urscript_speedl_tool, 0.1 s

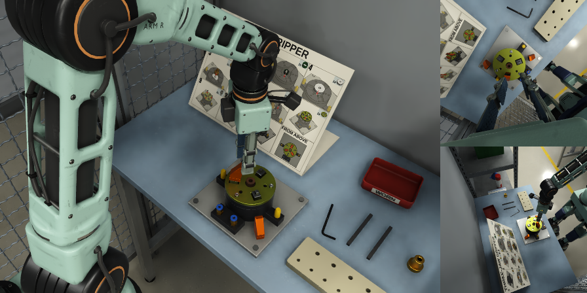R 57 674 580, 0 100 0, 20 0 -98, 36. Base. Camera 867, 0 74 67, 100 -1 0

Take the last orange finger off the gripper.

speedl(in_tool([-0.029, -0.048, 0.028, 0.06, 0.00, 0.97]), a=5)
rq_move(188)
set_base([0.000, 0.000, 0.00])
